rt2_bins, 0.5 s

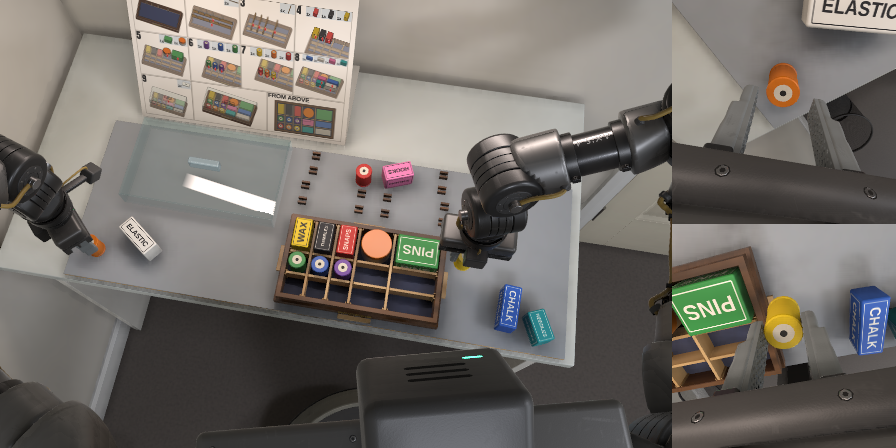R 406 -174 115, 0 -1 -100, -25 -97 1, 30. L 506 488 80, 0 0 -100, -86 -51 0, 44. Base. Camera 103 57 1113, 35 -2 -93, -8 -100 -1

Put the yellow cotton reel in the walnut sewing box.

0 120 195 128 129 128 130 194 128 128 128 128 128 128 153 128 128 128
